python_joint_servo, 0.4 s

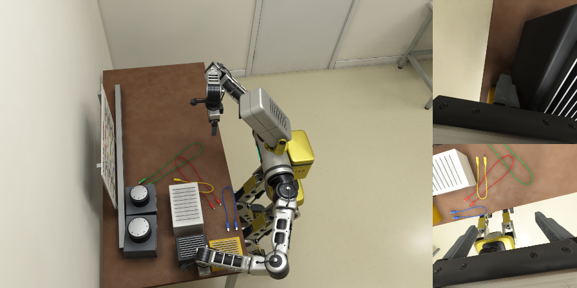R joints 118 43 -70 112 -52 116 -98, 302 -161 378, 0 0 -100, 0 -100 0, 110. L joints 93 73 -110 98 -84 70 -156, 413 374 42, 0 -14 -99, 2 -99 14, 0. Torso joints 402. Base. Camera 508 894 1704, -13 -57 -81, -99 16 5
right.servo_j([2.066, 0.747, -1.220, 1.955, -0.915, 2.016, -1.712])
right.gripper.move(0.110)
left.servo_j([1.618, 1.273, -1.915, 1.712, -1.469, 1.216, -2.724])
left.gripper.move(0.000)
torso.move(0.402)
base.move(0.000, 0.000, 0.000)

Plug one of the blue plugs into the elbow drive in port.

right.servo_j([2.060, 0.753, -1.222, 1.967, -0.919, 2.009, -1.711])
left.servo_j([1.623, 1.256, -1.932, 1.729, -1.476, 1.200, -2.691])
torso.move(0.406)
